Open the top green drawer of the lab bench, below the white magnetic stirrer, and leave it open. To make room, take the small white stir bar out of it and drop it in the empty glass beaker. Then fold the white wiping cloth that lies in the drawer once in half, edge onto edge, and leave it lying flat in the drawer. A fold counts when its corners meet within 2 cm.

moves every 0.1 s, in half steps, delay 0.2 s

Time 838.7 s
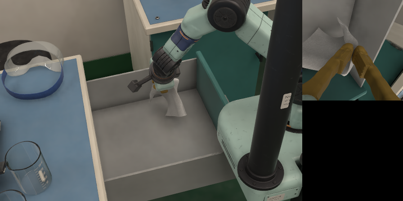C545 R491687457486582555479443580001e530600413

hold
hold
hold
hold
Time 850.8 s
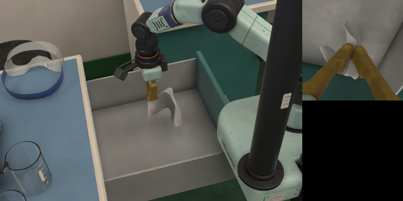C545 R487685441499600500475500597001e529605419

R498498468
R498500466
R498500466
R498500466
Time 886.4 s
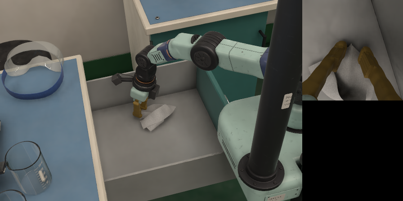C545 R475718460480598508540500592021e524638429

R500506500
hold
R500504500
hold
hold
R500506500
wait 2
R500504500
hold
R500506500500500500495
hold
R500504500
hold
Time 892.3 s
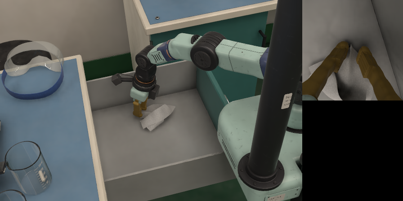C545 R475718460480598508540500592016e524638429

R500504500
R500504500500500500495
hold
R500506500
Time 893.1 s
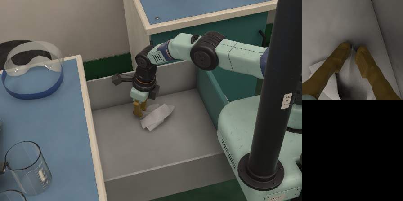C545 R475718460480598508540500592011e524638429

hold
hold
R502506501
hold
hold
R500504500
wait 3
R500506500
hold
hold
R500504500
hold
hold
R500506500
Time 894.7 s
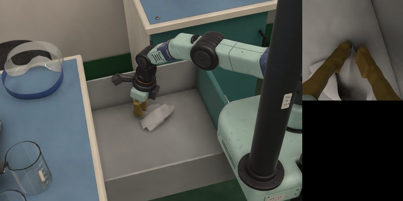C545 R475718460480598508540500592011e524638429

hold
R500504500
hold
hold
R500506500
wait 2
R502504501
hold
R500506500
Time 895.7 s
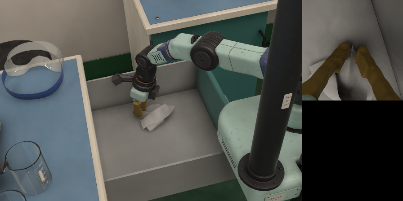C545 R475718460480598508540500592011e524638429

hold
R500504500
hold
hold
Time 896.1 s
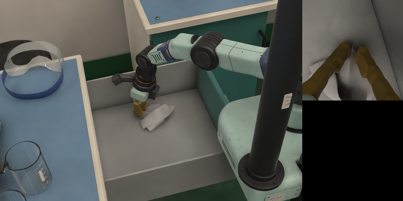C545 R475718460480598508540500592011e524638429

R500506500
hold
R500504500
hold
hold
R500506500
hold
hold
R500504500
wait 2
R502506501
hold
R500504500500502500497
hold
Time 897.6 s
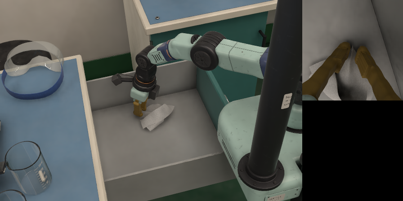C545 R475718460480598508540500592011e524638429

R500506500
hold
R500504500
hold
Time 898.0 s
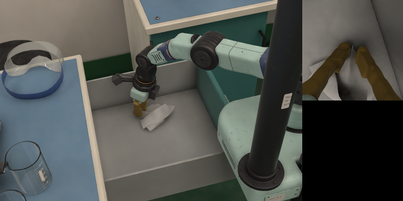C545 R475718460480598509540500591010e524638429

hold
R500504500
hold
hold
hold
R500506500
hold
hold
R500504500
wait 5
R500506500
hold
R502504501
hold
hold
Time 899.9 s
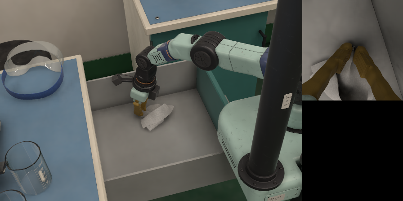C545 R475718460480598509540500591005e524638429

R500506500
hold
R500504500
hold
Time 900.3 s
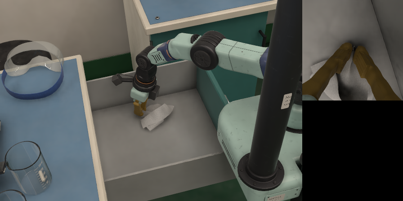C545 R475719460480598509540500591005e524638429

hold
hold
hold
R500506500
hold
hold
R499504502
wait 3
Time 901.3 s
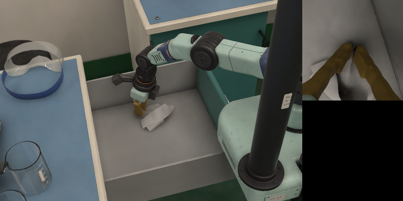C545 R475718460480598509540500591005e524638429

R500506500
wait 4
R502504501
hold
R500506500
hold
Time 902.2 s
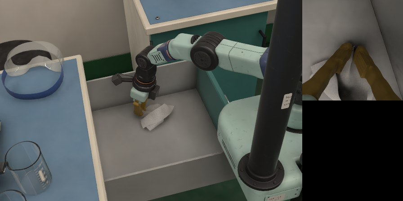C545 R475718460480598509540500591005e524638429

hold
hold
R502504501501500498495
hold
R500506500
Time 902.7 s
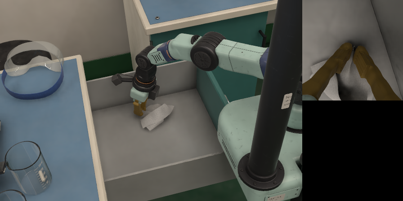C545 R475719460480598509540500591005e524638429

hold
hold
R500504500
hold
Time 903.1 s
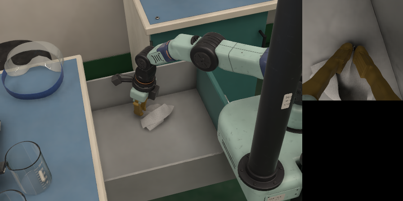C545 R475719460480598509540500591002e524639429

hold
R501490498500496500500
R501476498498494499500
R504464497499492497500
R504460495499492497500
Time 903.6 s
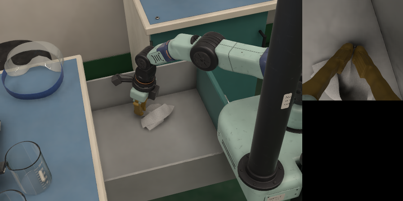C545 R475718460480598509539500592002e524637429

R503460493499490497500
R502460490499486497500
R501462489499484497500
R499460488499484497500
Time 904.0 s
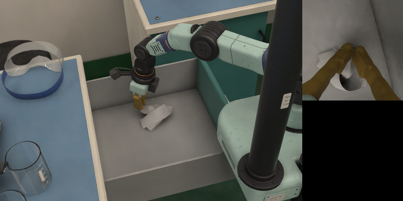C545 R476710459481598507534499594002e524630429

R497496501500500500500
hold
hold
hold
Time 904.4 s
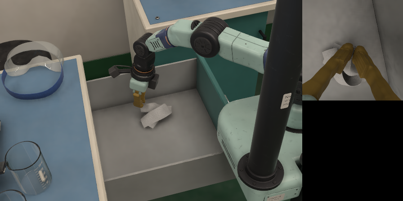C545 R476708458482598506530500595002e524628429

hold
hold
hold
hold
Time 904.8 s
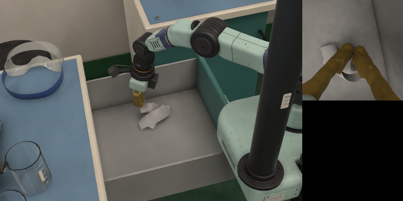C545 R476708458482598506530499595002e524628429

hold
hold
hold
hold
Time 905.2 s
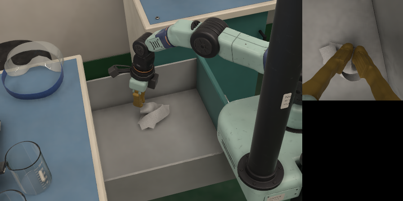C545 R476708458482598506530500595002e524628429

hold
hold
hold
hold
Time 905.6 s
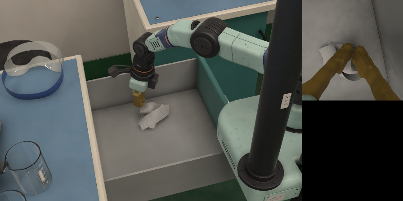C545 R476708458482598506530499595002e524628429

R502500501
hold
hold
hold
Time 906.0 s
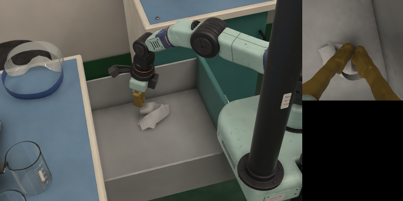C545 R476708458482598506530499595002e524628429

hold
hold
hold
hold
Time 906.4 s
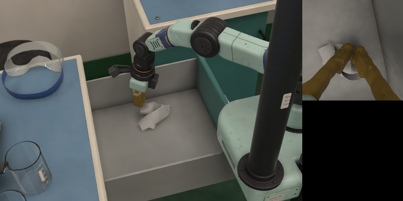C545 R476708458482598506530499595002e524628429

hold
hold
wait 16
R501496498500498500500
R502492496500496500500
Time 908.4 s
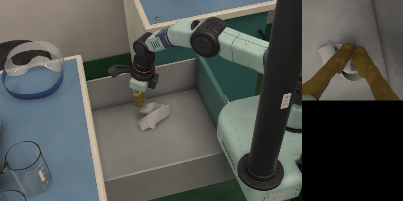C545 R476708458482598506530499595002e524628429

R500488496500496500500
R500486496500496500500
R502488496500496500500
R501488498500494500500
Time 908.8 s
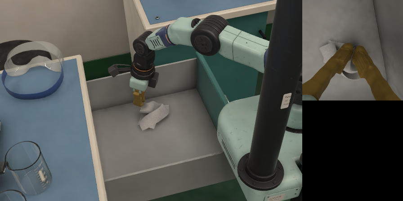C545 R476706458482598506528499596002e524627428

R501488498498494499500
R499488497498496499500
R500490496501496498500
R500488496501494498500
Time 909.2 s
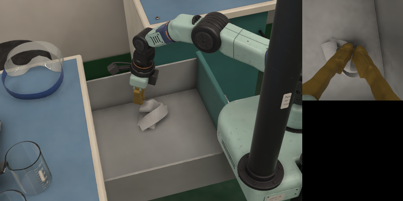C545 R476703457482598505525500597002e524625428

R502488496
R502488496498496499500
R502488496498496499500
R500488496500494500500
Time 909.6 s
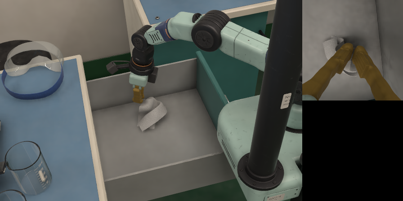C545 R476701456482598505522499598002e524623428

R500488496500494500500
R502490496
R502490496499496497500
R502490496499494497500
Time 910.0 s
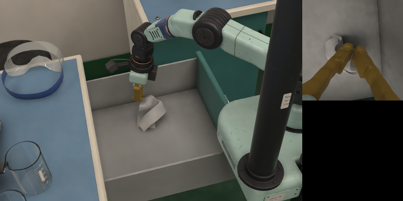C545 R476699456482598504518500598002e525621427

R502490496500494500500
R502490496500496500500
R502490496500496500500
R500488496500494500500
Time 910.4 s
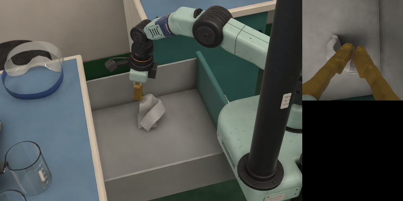C545 R476697455483598503514500599002e525620427

R500488496499494497500
R500490496499496497500
R500492496500496500500
R500490496500494500500
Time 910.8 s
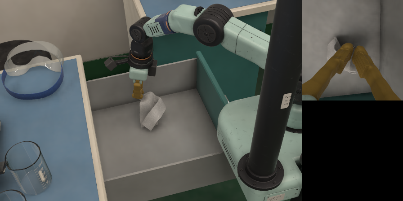C545 R476694454484599502511500599002e525619426

R500490496498494499500
R498488495498494499500
R499490493501494498500
R501490494501494498500
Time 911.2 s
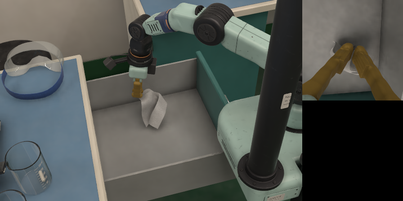C545 R476692453484599501507500600002e525618426

R501490494500496500500
R501490494500496500500
R501490494500494500500
R501490494500494500500
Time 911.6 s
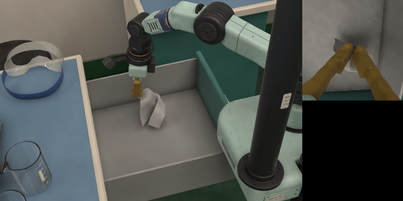C545 R476690452485599501503500600002e525616425

R502490492499494497500
R500490491499494497500
R500492491500494500500
R500492491500494500500
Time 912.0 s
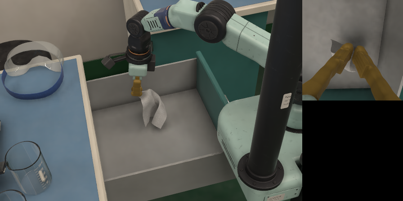C545 R476688450486599500499500600002e526615425

R502490492500494500500
R502490492501494498500
R502492490501494498500
R502490490498494499500
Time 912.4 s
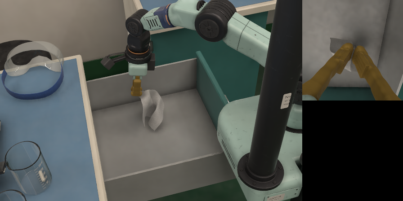C545 R476686448486599500495500600002e526613424

R502490492498494499500
R502490492
R502492492501494498500
R502490492501494498500
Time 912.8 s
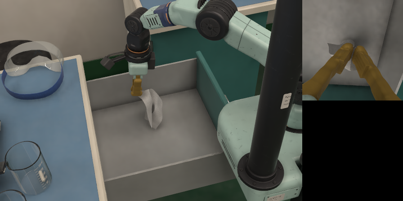C545 R476684447487599499490500600002e526612423

R502490492500494500500
R500490491500494500500
R500492491500494500500
R502492492501494498500
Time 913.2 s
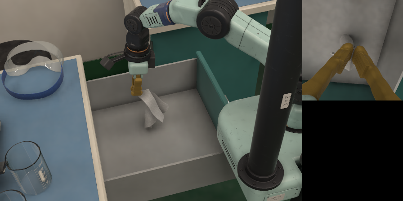C545 R477682445487599499487500599002e526610422

R502492492499494497500
R502492492498494499500
R502492492500494500500
R502492492500494500500
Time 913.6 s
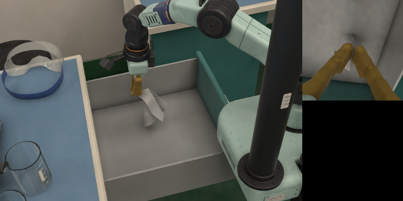C545 R477681443489599498482500598002e526609421

R500490491
R500490491500496500500
R502492492501494498500
R502492492501494498500
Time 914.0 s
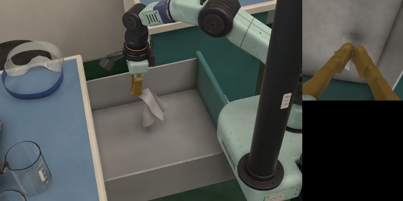C545 R477679441488599498479500598002e527608420

R500492491499494497500
R500492491498494499500
R500494491500494500500
R501494494500494500500
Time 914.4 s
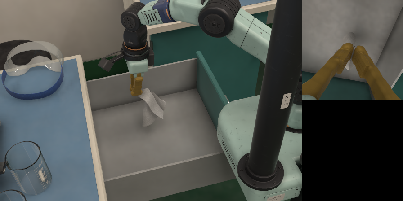C545 R477677439490599497474500597002e527607419

hold
hold
hold
hold
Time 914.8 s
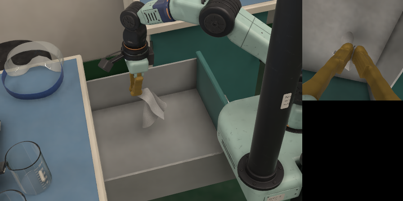C545 R477676438490599497471500596002e527606418

hold
hold
hold
hold
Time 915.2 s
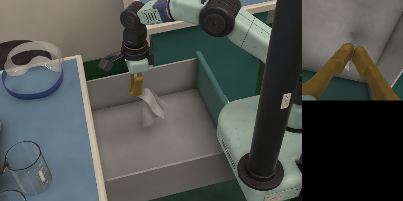C545 R477676438490599497471500596002e527607418

hold
hold
hold
hold
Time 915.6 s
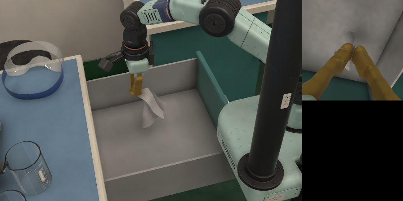C545 R477676438490599497471500596002e527607418

hold
hold
hold
hold
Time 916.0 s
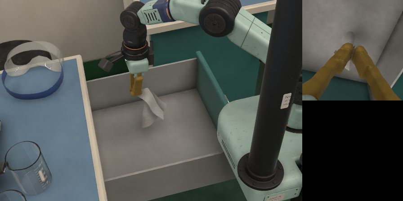C545 R477676438490599497471500596002e527606418

R501500498
R501498494500498500500
R500494491500494500500
R501494489500494500500
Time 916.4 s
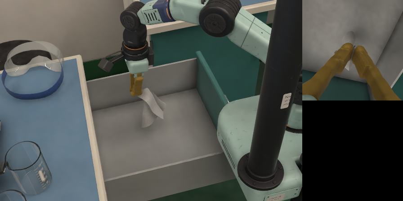C545 R477676438490599497471500596002e527606418

R502494490499494502500
R502494490499494502500
R500494491500494500500
R500494491500494500500
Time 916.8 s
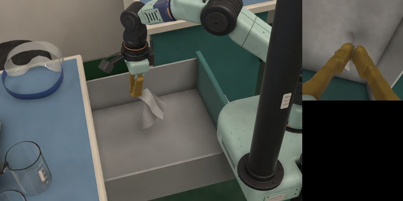C545 R477675436489599496467500594002e528605417

R500494491500492500500
R498494490499492502500
R498494490499494502500
R498494490500494500500
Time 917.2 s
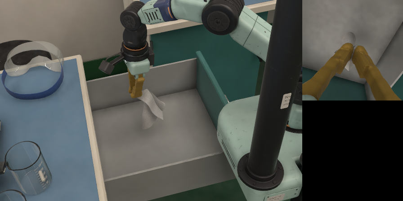C545 R477674434489599496462500593002e528604416

R498494490498494499500
R499494488497494501500
R500494491499494502500
R500494491500494500500
